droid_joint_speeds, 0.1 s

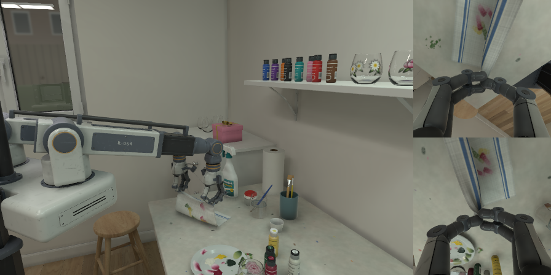R joints 33 78 112 0 -78 -5, 487 -453 105, 0 0 -100, 89 -46 0, 0, tips 0 -8 129, 12 2 130, -12 3 130. L joints -42 80 237 0 -80 41, 535 -263 106, 1 0 -100, -100 2 -1, 0, tips 0 6 129, 12 -1 130, -12 -1 130. Torso joints 694. Camera -465 -911 639, 87 44 -23, 45 -89 -3

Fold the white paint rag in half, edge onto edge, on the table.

[0.09, -0.09, -0.112, 0.01, 0.09, -0.70, 1.00, 0.000, 0.000, 0.000, 0.000, 0.000, 0.000, 0.000, 0.000, 0.000, -0.10, -0.06, -0.100, -0.02, 0.03, -0.46, 1.00, 0.000, 0.000, 0.000, 0.000, 0.000, 0.000, 0.000, 0.000, 0.000, 0.000]
